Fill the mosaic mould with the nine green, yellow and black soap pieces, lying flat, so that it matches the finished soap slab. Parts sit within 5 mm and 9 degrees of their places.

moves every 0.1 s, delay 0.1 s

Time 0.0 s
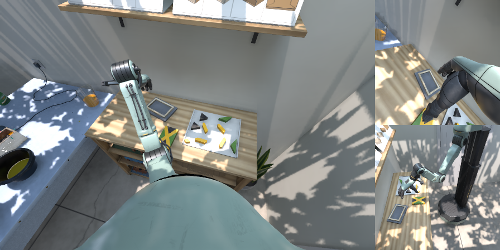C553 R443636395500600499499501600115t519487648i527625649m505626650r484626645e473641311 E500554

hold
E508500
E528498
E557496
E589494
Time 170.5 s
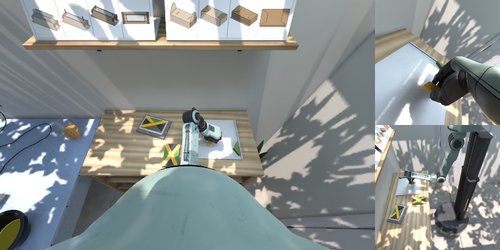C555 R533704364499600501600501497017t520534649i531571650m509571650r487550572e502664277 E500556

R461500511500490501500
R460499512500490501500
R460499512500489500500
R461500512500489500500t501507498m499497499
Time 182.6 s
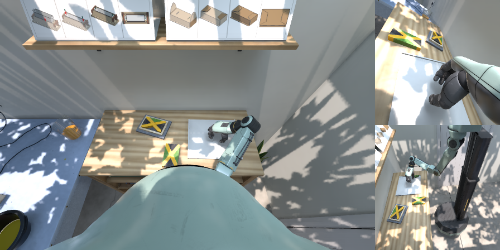C555 R553705362500600500413500550043t519525648i531587650m508588650r487549580e529658283 E500556

R541502488499483499500
R536504489499483499500
R530505491499484499500
R526507493499485499500
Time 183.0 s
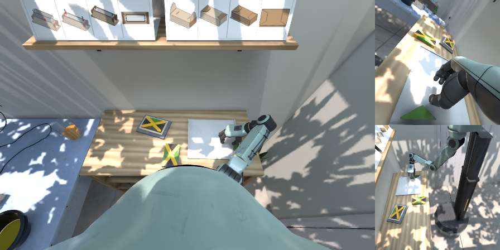C555 R569706357501600500403501526043t519525648i531587650m508588650r487549580e541650290 E500556

R524507494499485499500
R521506494499486499500
R518505494499488500500
R514503495499492500500
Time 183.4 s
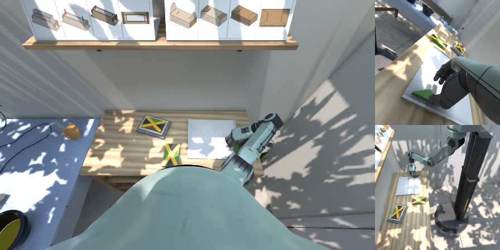C555 R578709354500600500400500505043t519525648i531587650m508588650r487549580e550641297 E500556

R509502497500494499500
R504501499
hold
hold
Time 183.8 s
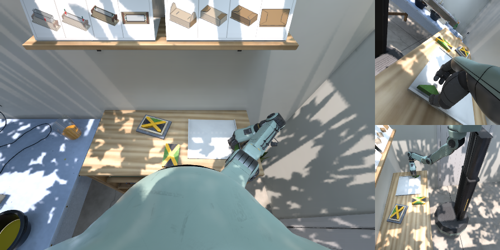C555 R581710354501600500400501500043t519525648i531587650m508588650r487549580e552639298 E500556

hold
R500502500
R500505500
R499507501500501500500
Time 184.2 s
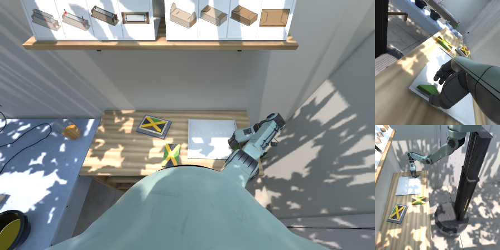C555 R581711354501600500400501500043t519525648i531587650m508588650r487549580e552639299 E500556

R499508501
R499508500500501500500
R499507500
R500505500
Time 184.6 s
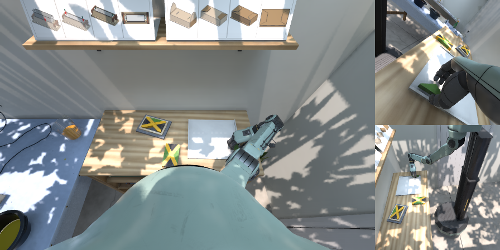C555 R581715354501600499400501501043t519525648i531587650m508588650r487549580e552638299 E500556

R500504500
R500503500
R500503500
hold
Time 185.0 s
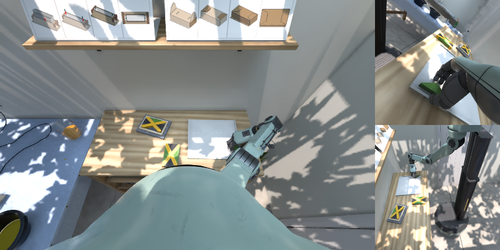C555 R581716354501600499400501501043t519525648i531587650m508588650r487549580e552638299 E500556

hold
hold
Rt500504500i500495500m500496500
Rt500506500i500494500m500494500
Ri500494500
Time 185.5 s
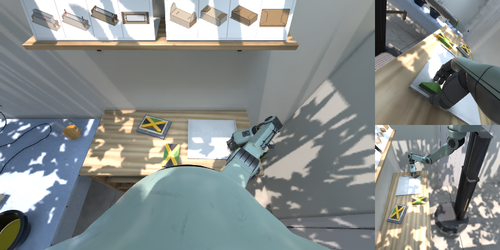C555 R581716354501600500400501501039t519527648i531585650m508586650r487549580e553638299 E500556

Rt500504500i500494500m500494500
Rt500503500i500494500m500494500
Rt500503501i500494500m500494500
Rt500504500i500493499m500494499
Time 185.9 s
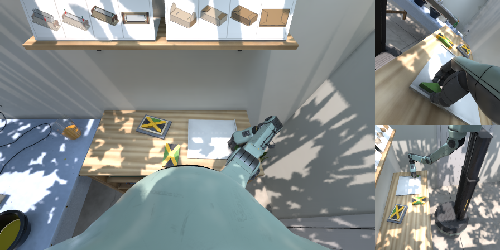C555 R581716354501600500400501501026t519532649i531577650m508578650r487549580e552638299 E500556

Rt500499500i500499500m500494500
Rt500503499i500498499m500499499
Rt501508498i499497499m500499499r500500498
Rt501507499m500500499r500500496
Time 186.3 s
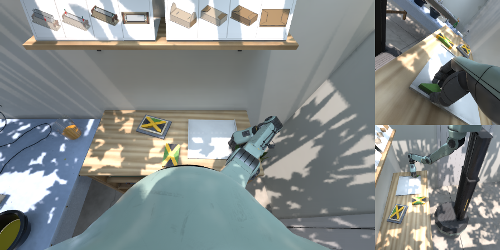C555 R581716354501600500400501501024t519532649i531575650m508575650r487549580e552638299 E500556

hold
Rt500505499r500500497
Rr500501497
hold
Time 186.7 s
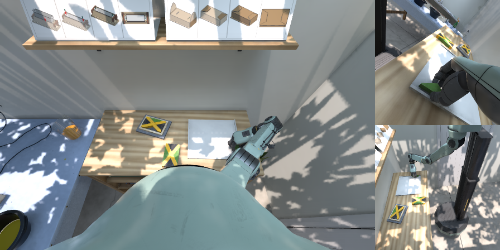C555 R581716354501600500400501501023t519533649i531575650m508575650r487549575e552638299 E500556

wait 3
Rm500498499
Rr500500499
Rt501506499
hold
hold
R500498500i499496499
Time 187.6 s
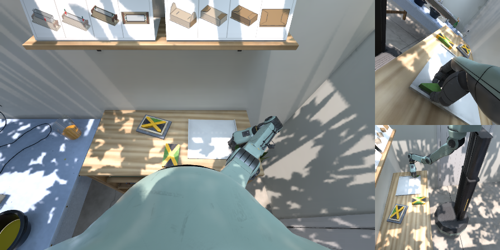C555 R581716354501600500400501501023t519533649i531575650m508575650r487550572e552638299 E500556

R500495500r500500499
R499493500500501500500
R499492500
R499491500500501500500
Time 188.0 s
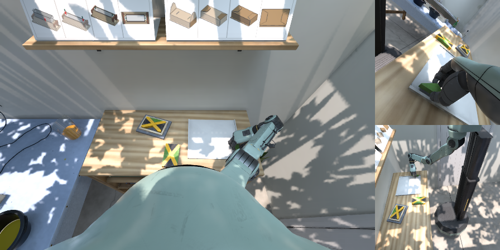C555 R580714354501600500400501502023t519533649i531575650m508575650r487550572e552639298 E500556

R498491501500502500500
R491489503500507500500
R482486505500512500500
R478486506500514500500
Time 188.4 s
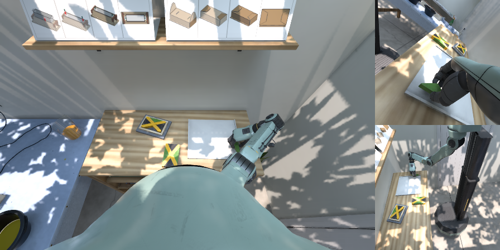C555 R576708355502600500401502512023t519533649i531575650m508575650r487550572e547644295 E500556

R476486506500515500500
R472490507500515501500
R467494509500514501500
R463497510500514501500
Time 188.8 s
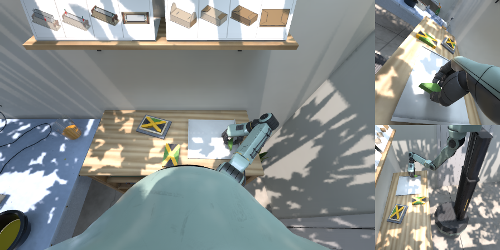C555 R564704358501600499406502534023t519533649i531575650m508575650r487550572e537652289 E500556

R460499509500514500500
R459500509500515500500
R459500509501515501500
R460501509501514501500
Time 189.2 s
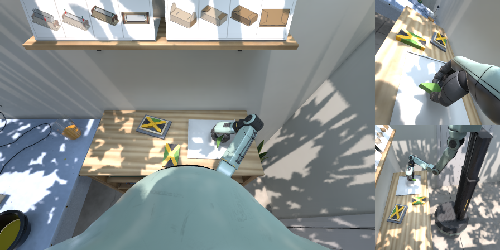C555 R547703362501600498416502554023t519533649i531575650m508575650r487550572e526659281 E500556

R461501509500514501500
R460500510500515500500
R460499510501515500500
R459499509501514500500
